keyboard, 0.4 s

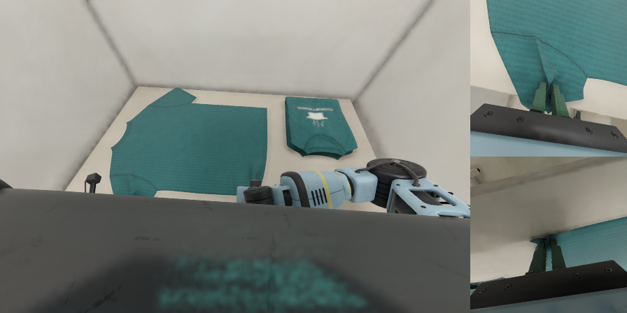R 63 556 202, 3 88 47, -100 0 6, 11. L -374 556 168, 3 88 47, 100 0 -7, 12. Base. Camera 1373, 0 85 53, 100 0 0

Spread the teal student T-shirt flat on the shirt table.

R> a4 x4 L> x5
